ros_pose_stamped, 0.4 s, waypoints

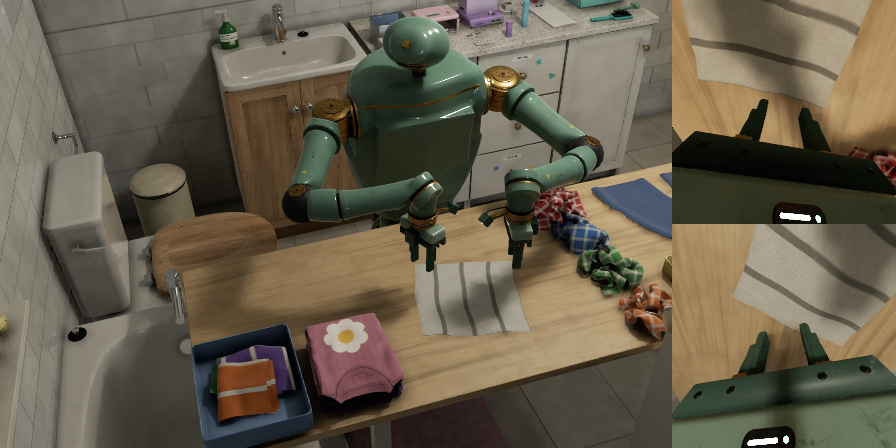R 468 -123 92, 4 -1 -100, 91 41 3, 44. L 527 97 90, 3 -1 -100, -96 28 -3, 44. Base. Camera 1690 -587 1243, -77 16 -62, 26 96 -7
right_pose: {position: {x: 0.4682, y: -0.1231, z: 0.0924}, orientation: {x: 0.543, y: 0.839, z: 0.005, w: 0.019}}
right_gripper: {position: 0.0435}
left_pose: {position: {x: 0.5269, y: 0.0967, z: 0.0904}, orientation: {x: -0.600, y: 0.800, z: -0.013, w: 0.009}}
left_gripper: {position: 0.0439}
base: {forward: 0.0000, left: 0.0000, turn_left: 0.000}

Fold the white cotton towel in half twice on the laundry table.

right_pose: {position: {x: 0.4897, y: -0.1303, z: 0.0761}, orientation: {x: 0.713, y: 0.701, z: 0.003, w: 0.009}}
left_pose: {position: {x: 0.5505, y: 0.0891, z: 0.0742}, orientation: {x: -0.600, y: 0.800, z: -0.007, w: 0.003}}
base: {forward: 0.0001, left: 0.0000, turn_left: 0.000}
